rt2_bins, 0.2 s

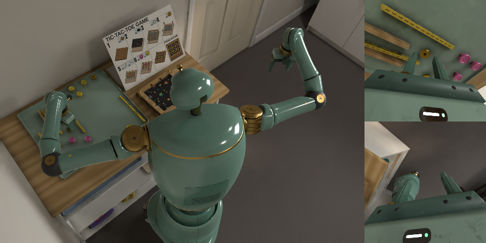R 405 -509 204, 0 0 -100, -17 -99 0, 75. L 376 536 49, 0 0 -100, -74 -67 0, 39. Base. Camera -499 257 1386, 50 -17 -85, -23 -97 5

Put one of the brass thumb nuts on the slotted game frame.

0 128 128 128 128 128 128 81 128 128 120 128 128 128 164 128 128 128
